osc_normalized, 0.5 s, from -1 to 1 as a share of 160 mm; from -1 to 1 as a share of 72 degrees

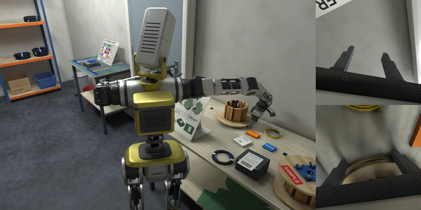R 247 -699 816, 16 13 -98, -66 75 -1, 100. L 406 -205 1170, 50 -86 0, 71 41 57, 62. Base. Camera -932 86 1620, 88 -11 -46, -13 -99 -2

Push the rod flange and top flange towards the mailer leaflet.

[0.081, 0.062, 0.000, 0.004, 0.003, 0.013, -0.80, 0.000, 0.000, 0.000, 0.000, 0.000, 0.000, -0.13, 0.000, 0.000, 0.000]
